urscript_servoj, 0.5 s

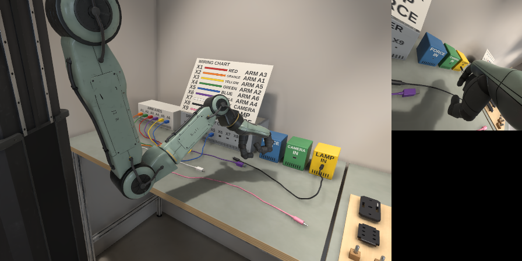R joints -45 6 118 -26 -79 20, 523 319 91, 26 -3 -97, 93 29 24, 16, tips 22 32 129, 23 81 130, 8 53 90, -14 49 79. Torso joints 662. Base. Camera 351 -508 493, -7 93 -36, 99 9 4
servoj([-0.7805, 0.1094, 2.0530, -0.4545, -1.3815, 0.3536])
rq_move(219)
set_thumb([0.022, 0.032, 0.129])
set_index([0.023, 0.081, 0.130])
set_middle([0.008, 0.053, 0.090])
set_ring([-0.014, 0.049, 0.079])
set_torso([0.662])
set_base([0.000, 0.000, 0.0000])

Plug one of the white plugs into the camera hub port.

servoj([-1.0546, -0.1067, 2.2614, -0.5009, -1.4071, 0.0410])
set_index([0.022, 0.081, 0.130])
set_base([0.000, 0.000, 0.0002])
